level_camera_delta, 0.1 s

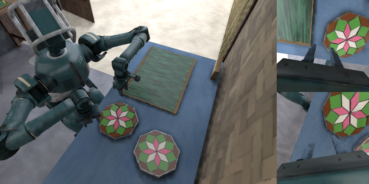R -233 758 375, 0 100 0, 95 0 30, 55. L -86 762 575, 1 100 -1, -46 0 -89, 42. Base. Camera 902, 0 80 60, 100 0 0

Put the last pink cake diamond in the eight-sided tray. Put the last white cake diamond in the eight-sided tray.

R492493504500500500500 L499489525501500500500 B500500500
